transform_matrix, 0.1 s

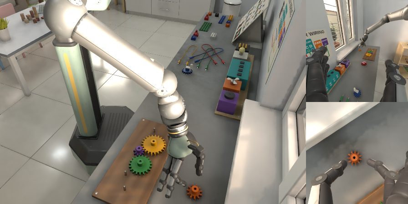R 452 -723 82, 29 -41 -86, -79 -62 2, 44, tips 0 -32 145, 23 102 129, 0 30 147, -23 100 131. L 483 120 412, 3 -100 -7, -99 -2 -12, 126, tips 0 76 145, 23 -74 147, 0 -74 147, -23 -74 147. Camera 349 -1119 714, -3 76 -65, 100 4 0
right matrix: 0.541 -0.788 0.294 0.452 -0.674 -0.616 -0.408 -0.723 0.502 0.022 -0.865 0.082; gripper: 0.044; thumb: 0.000 -0.032 0.145; index: 0.023 0.102 0.129; middle: 0.000 0.030 0.147; ring: -0.023 0.100 0.131
left matrix: -0.119 -0.992 0.031 0.483 -0.075 -0.022 -0.997 0.120 0.990 -0.121 -0.071 0.412; gripper: 0.126; thumb: 0.000 0.076 0.145; index: 0.023 -0.074 0.147; middle: 0.000 -0.074 0.147; ring: -0.023 -0.074 0.147

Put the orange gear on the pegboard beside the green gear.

right matrix: 0.540 -0.788 0.296 0.466 -0.673 -0.615 -0.411 -0.730 0.506 0.023 -0.863 0.073; index: 0.023 0.102 0.130; ring: -0.023 0.104 0.128
left matrix: -0.120 -0.992 0.031 0.483 -0.073 -0.022 -0.997 0.120 0.990 -0.121 -0.070 0.412
